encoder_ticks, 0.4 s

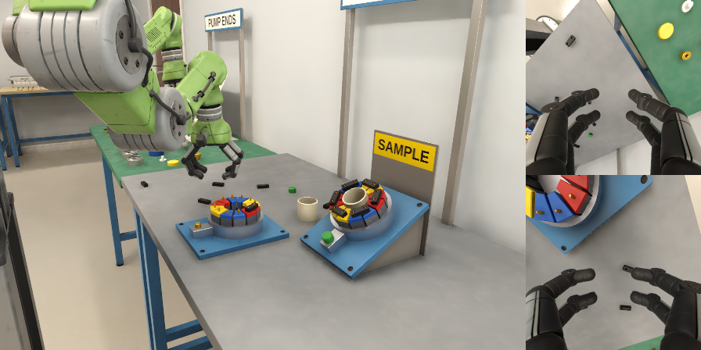R joints -52 -8 48 66 137 123 45, 357 155 962, 8 9 -99, -81 58 -1, 44, tips 18 -30 131, 18 30 130, -18 31 131, -18 -31 131. L joints 46 -23 87 49 128 148 -53, 385 460 1080, 11 -9 -99, 64 77 0, 40, tips 19 28 146, 18 -28 146, -18 -27 146, -18 28 147. Torso joints 848. Base. Camera 13 -710 1263, 46 83 -31, 87 -49 -1
1455,1958,2594,2800,3606,3446,2562,44,18,-30,131,18,30,130,-18,31,131,-18,-31,131,2566,1788,3042,2609,3506,3735,1450,40,19,28,146,18,-28,146,-18,-27,146,-18,28,147,848,0,0,2048

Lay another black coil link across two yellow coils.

1395,2108,2441,2723,3637,3325,2921,45,18,-30,131,18,31,131,-18,31,131,-18,-31,131,2566,1786,3044,2611,3506,3736,1450,41,19,28,146,18,-28,146,-18,-27,146,-18,28,147,848,0,0,2048
